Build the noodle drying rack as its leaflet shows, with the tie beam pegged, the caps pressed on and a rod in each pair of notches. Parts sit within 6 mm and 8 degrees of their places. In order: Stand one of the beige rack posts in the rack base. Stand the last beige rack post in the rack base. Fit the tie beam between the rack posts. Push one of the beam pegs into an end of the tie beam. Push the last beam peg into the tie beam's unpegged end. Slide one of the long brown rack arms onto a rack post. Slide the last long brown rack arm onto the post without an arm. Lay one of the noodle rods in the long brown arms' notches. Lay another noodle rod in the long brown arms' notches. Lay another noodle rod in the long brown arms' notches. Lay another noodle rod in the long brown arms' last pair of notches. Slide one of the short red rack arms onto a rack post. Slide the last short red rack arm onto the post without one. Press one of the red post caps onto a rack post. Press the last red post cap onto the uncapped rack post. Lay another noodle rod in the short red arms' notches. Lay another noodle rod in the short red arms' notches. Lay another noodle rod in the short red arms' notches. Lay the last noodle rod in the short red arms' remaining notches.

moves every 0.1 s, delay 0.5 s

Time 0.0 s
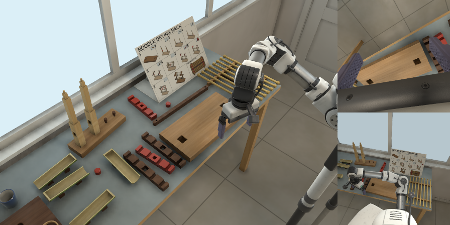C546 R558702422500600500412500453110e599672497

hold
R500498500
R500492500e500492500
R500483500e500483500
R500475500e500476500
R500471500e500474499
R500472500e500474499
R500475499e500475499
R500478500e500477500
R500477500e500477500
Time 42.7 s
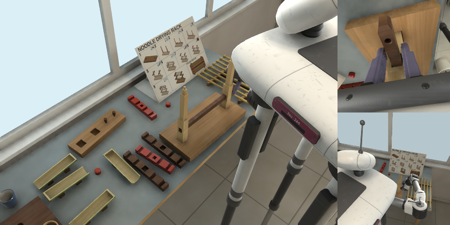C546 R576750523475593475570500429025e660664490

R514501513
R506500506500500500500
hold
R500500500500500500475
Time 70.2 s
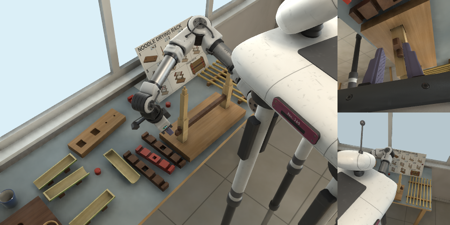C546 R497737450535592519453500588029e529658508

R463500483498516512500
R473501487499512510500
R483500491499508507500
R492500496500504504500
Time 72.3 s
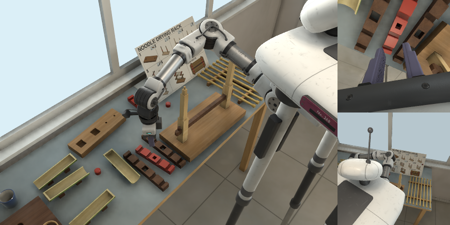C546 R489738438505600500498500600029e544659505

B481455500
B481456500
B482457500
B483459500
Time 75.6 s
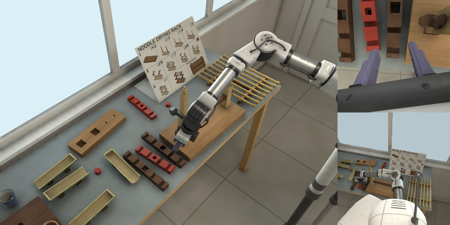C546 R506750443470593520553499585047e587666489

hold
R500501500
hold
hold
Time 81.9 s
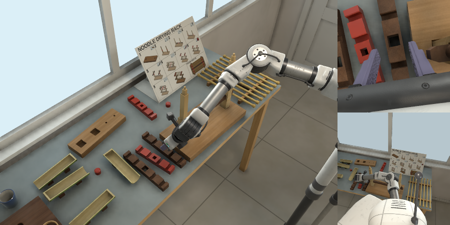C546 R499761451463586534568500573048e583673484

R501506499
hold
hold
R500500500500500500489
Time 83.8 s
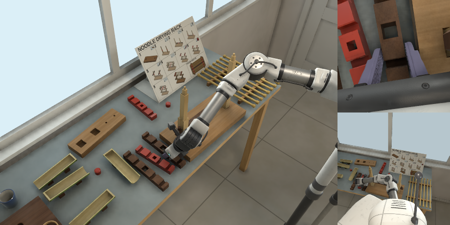C546 R500773449463587534568500573037e582680482

hold
hold
hold
hold
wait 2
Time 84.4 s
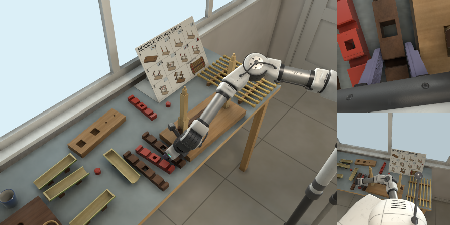C546 R500773449463586534568500573034e582680482

R499490499
R499479498
R499467497
R501461495
R500450490500501500500e504470498
R500441486e504466494
R498433484e505464492
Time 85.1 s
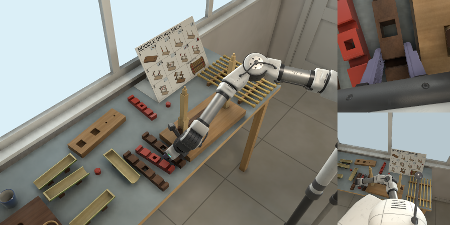C546 R500771449463587534568500573033e582678482

R497430488
R495430494500501500500
R494431500e507480500
R496432507e506491507
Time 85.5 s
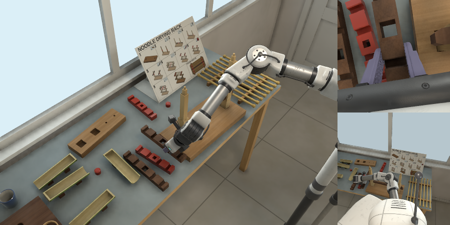C546 R500754446463587534569500573033e584667482

R499434513e506497512
R504437518501501500500e509493514
R509440521e511490515
R517446522e514488519
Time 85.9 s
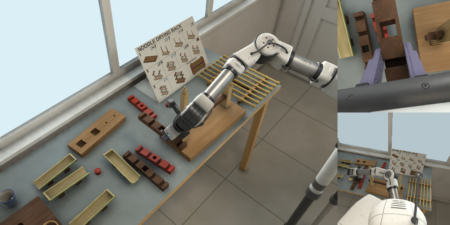C546 R499726442464587534569500572033e586655480

R525453522500501500500
R534461521
R539469517
R536481512
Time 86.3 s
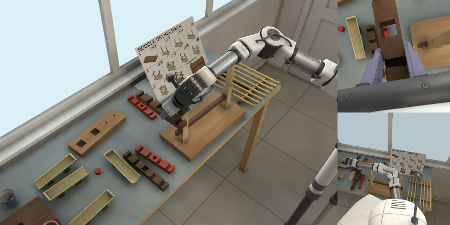C546 R499700447464587535570500572033e590652486

R528492508
R518502505
R510507502
R505513500
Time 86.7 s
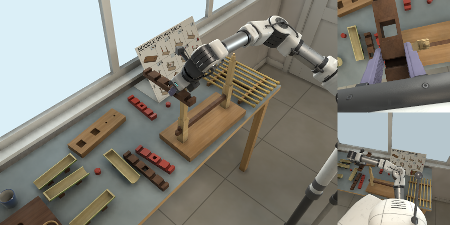C546 R510682456464586535570500571033e599645496

R502516500
R501512500
hold
R500500499
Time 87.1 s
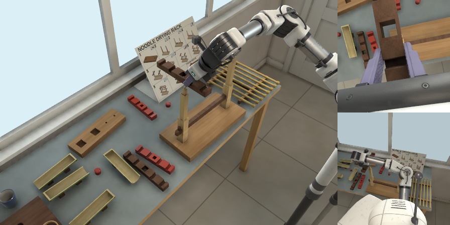C546 R520679459464587535570500571033e604643501

hold
hold
R501506499501500501500
R502513499
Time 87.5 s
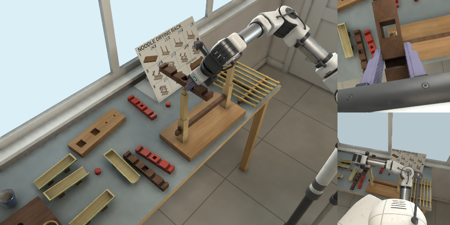C546 R521684459465587535570500571033e604645503

R502520500
R501523501
R501521501
R501517500
R500512500
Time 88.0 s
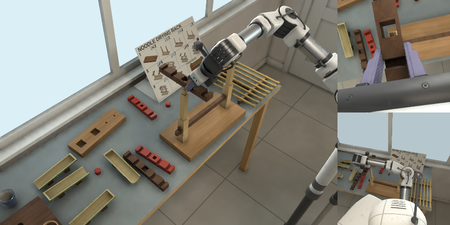C546 R521685458464586536570500571033e604645503

R500510499
R500509499
R501509499
R500506500
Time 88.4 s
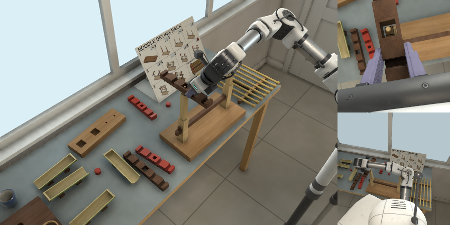C546 R522694459464586536570500571033e603649505

hold
hold
hold
hold
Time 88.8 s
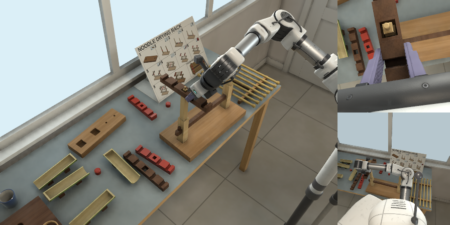C546 R522698459464586536570500571033e603650505

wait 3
R500509502
R499521502
R500535502
R500542500499500500500
R501545500
R500544500
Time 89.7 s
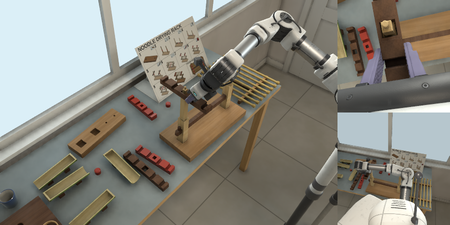C546 R522699459464586536570500571033e603651505

R500536500
R499527499
R500518499
R500513499
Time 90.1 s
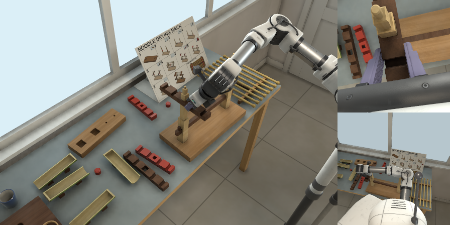C546 R522713459464586535570500571033e601658507

R500506500
R500502500
hold
hold
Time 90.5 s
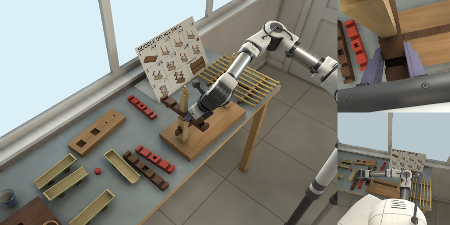C546 R521727459464586535570500571033e599664508

R500500500500500500514
hold
hold
hold
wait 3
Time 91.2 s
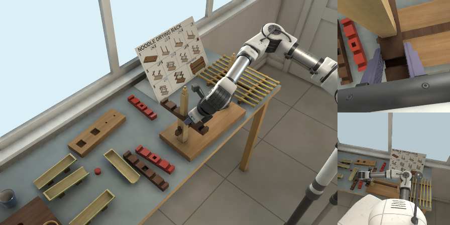C546 R521730459464586535570500571033e599665508

hold
R504491497
R507482493
R508475488
R505475484
R492480477
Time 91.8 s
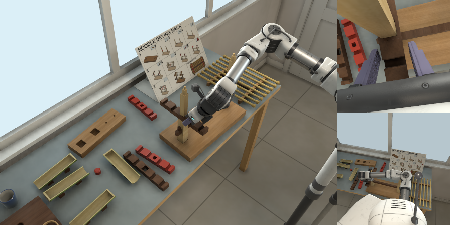C546 R521730459464586535570500571047e599665508

R478490470
R465505467
R458518469500499500500
R457529473
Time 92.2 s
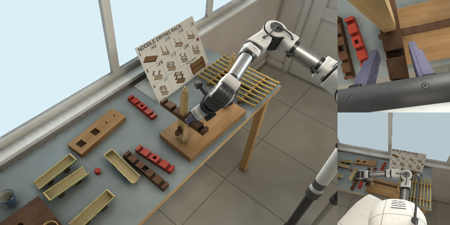C546 R524721455464586535570501571047e599660506

R458535476
R460539478500499500500
R461541479
R462542479500498501500
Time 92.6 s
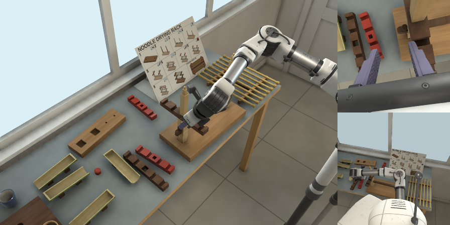C546 R512721443464587535570500571047e589663493

R463543480
R466542482
R470541484
R479533488
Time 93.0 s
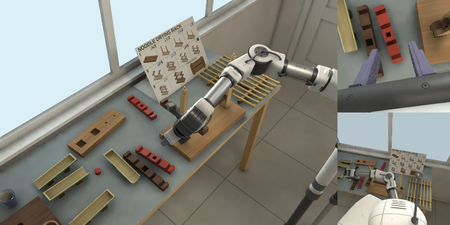C546 R496736433465587535570499572047e580674476

R489525492501499501500
R496513497
R499506499
hold
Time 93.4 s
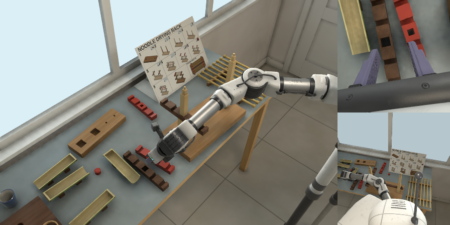C546 R483752426464587534569500573047e576686457

hold
hold
R502509500499500500500
R504519500
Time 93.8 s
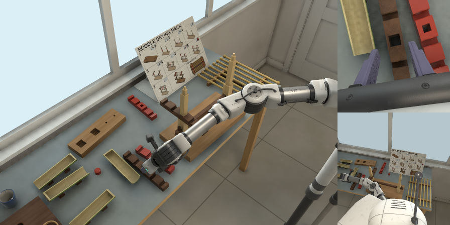C546 R480759424463586535568500573047e576691451

R506528499
R505529497
R505526496
R503518498
R502509499
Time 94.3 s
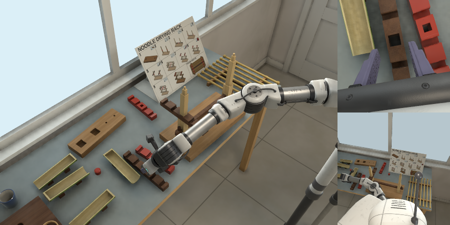C546 R481763424463587534568500573047e576693452

R500503500
hold
R500500500500500500460
R501500500500500500460
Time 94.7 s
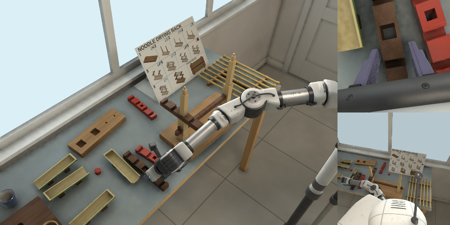C546 R482773423463587534568500573047e577698450

R500500500500500500460
hold
R500500500500500500463
hold
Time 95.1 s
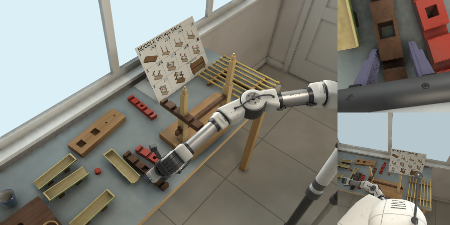C546 R482773423463587534568500573047e577698450

hold
hold
hold
hold
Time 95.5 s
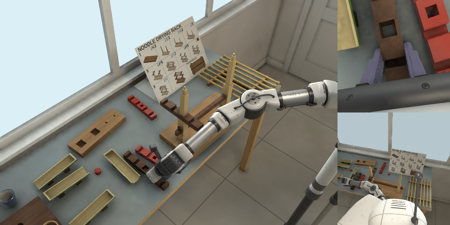C546 R482773423463587534568500573034e577698450

hold
R500490500
R500479500
R500466500
R501460501
R504447503
R507437506500501499500
R511431509
R514432512
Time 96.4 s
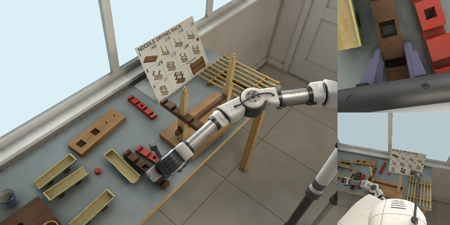C546 R482768423463586534568500573034e577694453

R517434517
R518435520
R521435522
R524436524500501500500
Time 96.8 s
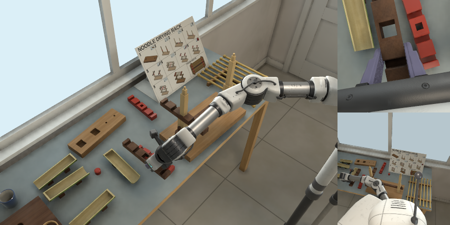C546 R484746424464587534569500573034e577681461

R527439528
R529443531
R533447534
R536451535500501499500
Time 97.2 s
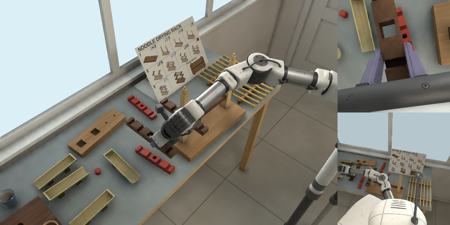C546 R491720431464587534569500573034e581666473

R537457539
R538462543
R542469546e540485541
R546475547500501500500e543490542
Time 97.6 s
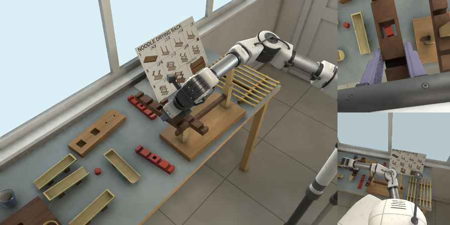C546 R502696442463587534569501572034e590652486

R548482548
R550487550500501499500
R551492551
R552495551500501499500e557507538
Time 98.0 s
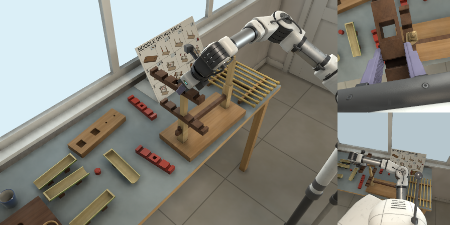C546 R517680458464587534569500572034e604643502

R553498551e559512535
R553501550e561515531
R553504548500501500500e562518526
R552506545e561523522
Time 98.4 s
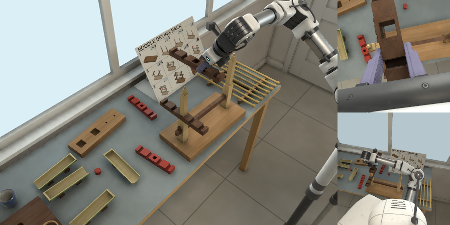C546 R536673477464587535570500571034e625642519

R545510537
R534513529500501499500
R520515518
R510516509
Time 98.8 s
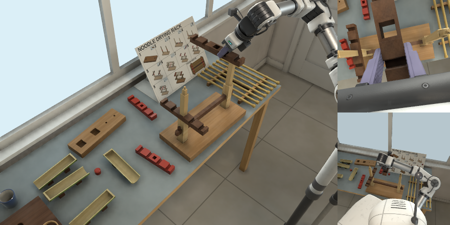C546 R557672497465587535570500571034e649648532

R503517502
R501517500
R500511500
R500505500
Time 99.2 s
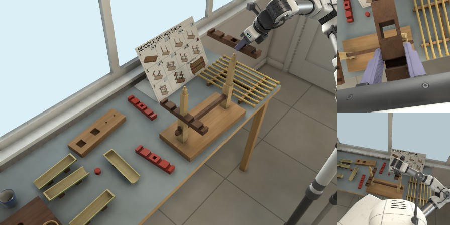C546 R573677511465587535571500570034e666655537

hold
hold
hold
R499506499
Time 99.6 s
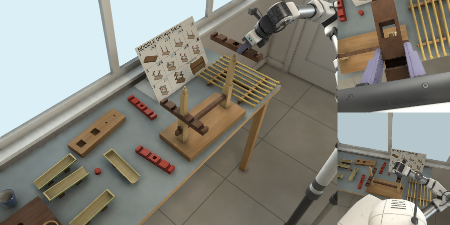C546 R575683512466587536571500570034e668659537

R499514499
R499521499
R500522500
R500520500500500501500
R500516500
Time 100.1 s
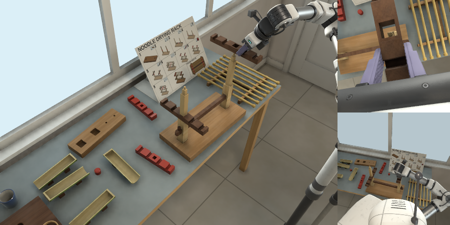C546 R575684512465587536571500570034e668659538

R500512500
R500510500
R500509500
R500509500
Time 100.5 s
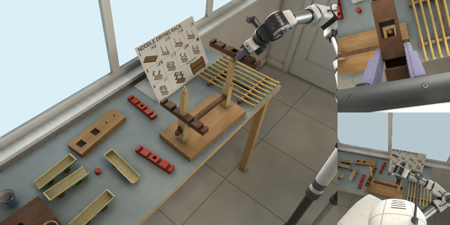C546 R575692512465587536571500570034e669663539

hold
R500502500
hold
hold
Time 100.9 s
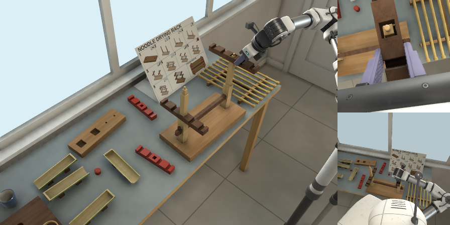C546 R574697512465587536571500570034e669665539

R501510500e499507501
R501522500e500513502
R501535501501500500500e501518503
R501541501
R501545501
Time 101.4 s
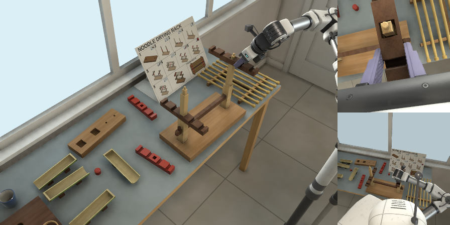C546 R574699512465587536571500570034e669665539

R501544501
R500536501
R500527500
R500519500
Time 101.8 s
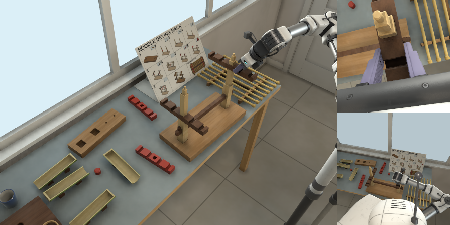C546 R575711512465586536571499570034e670672540

R500514499
R499507500
hold
hold
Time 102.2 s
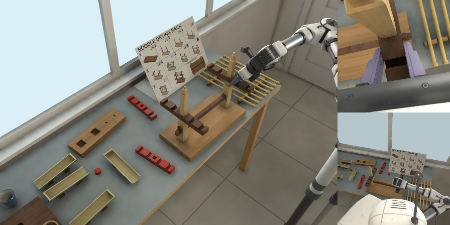C546 R575726512465586536572500570034e670679541

hold
R500501501500500499514
hold
hold
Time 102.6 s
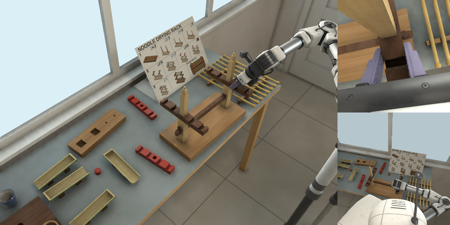C546 R575730512465586536571500570034e670681541

hold
hold
hold
hold
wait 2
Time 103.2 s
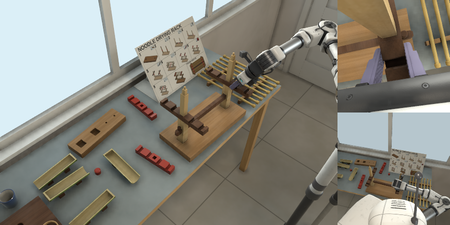C546 R575730512465587536571499570045e670681541

R503492496
R507483492
R510476491
R511475495499500500494
R514477506
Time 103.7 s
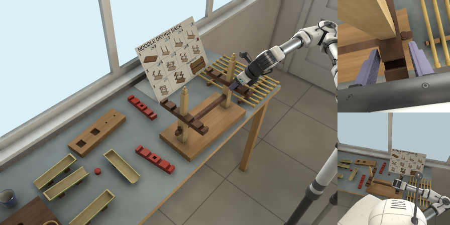C546 R574730512465587536571499570048e670681541

R518482519499500499488
R524494530499499498500
R526507534498499498483
R525524532498499498500
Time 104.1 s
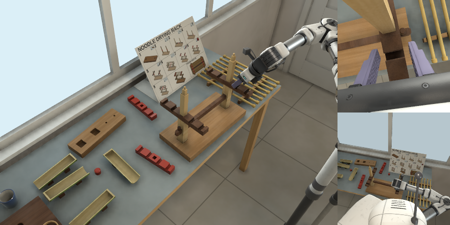C546 R578722509465587536571499570048e671677541

R522537527498499499496
R519547519498498498500
R515550512498498498500
R510550506498499498500
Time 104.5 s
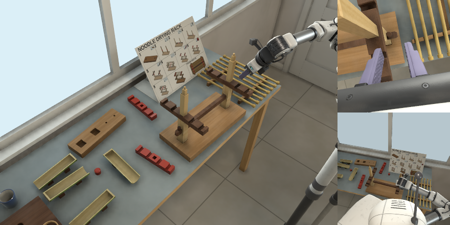C546 R587719519467588534571499571031e687678539

R505546503498499499500
R501535502
R498522503
R497510502500500499500
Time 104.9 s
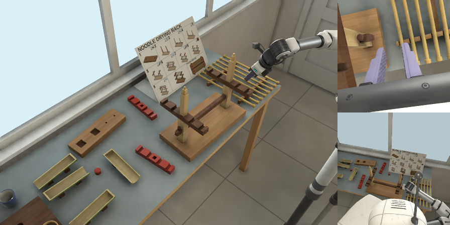C546 R594736528468590531569500572027e700688535

hold
hold
R500500500
hold
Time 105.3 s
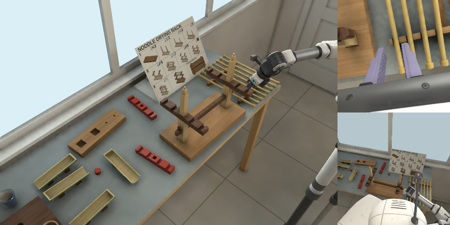C546 R595750529469591529568501573027e701696534

R497503503
R492508508
R484516516
R476524523
R471528528
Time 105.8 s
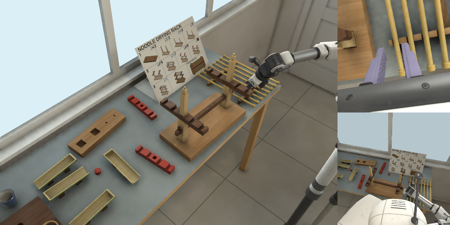C546 R595751529469591529568500573027e700696534

R469529530
R471527528501500501500
R475523523
R482518518
